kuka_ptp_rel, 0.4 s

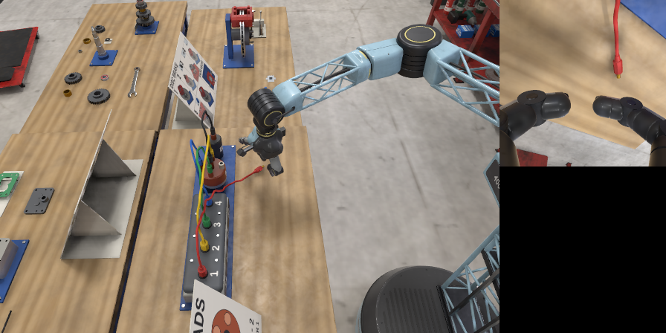R joints 64 92 82 92 81 -86 -93, 739 -285 987, -1 -13 -99, 52 -85 10, 22, tips 0 -25 157, 30 124 158, 0 21 159, -30 123 158. Torso joints 711. Camera 721 516 1928, 6 -64 -77, -100 -6 -3

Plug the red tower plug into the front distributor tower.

PTP_REL {A1 0.60, A2 0.98, A3 -2.24, A4 -1.94, A5 -5.43, A6 3.97, A7 -7.88}
GRIP(23.4)
SET_thumb({thumb_x 0.0, thumb_y -0.4, thumb_z 1.3})
SET_index({index_x 0.0, index_y 1.6, index_z -2.0})
SET_middle({middle_x 0.0, middle_y 2.3, middle_z 2.1})
SET_ring({ring_x 0.0, ring_y 2.7, ring_z -2.4})
SET_torso({t1 1.8})
